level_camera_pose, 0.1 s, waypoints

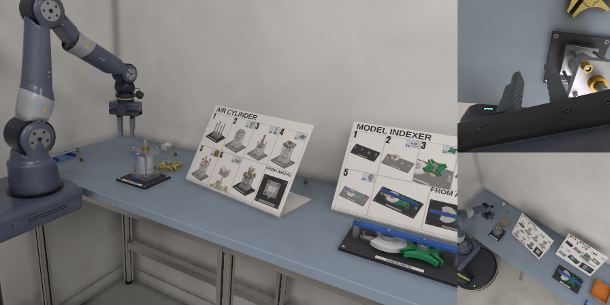R -367 372 1385, 0 100 -1, 99 0 -14, 32. Base. Camera 523, 1 30 96, 100 -5 0
R408593596500600499599500486032 B500500500

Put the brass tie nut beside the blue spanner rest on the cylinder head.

R389597604499600500592501539032
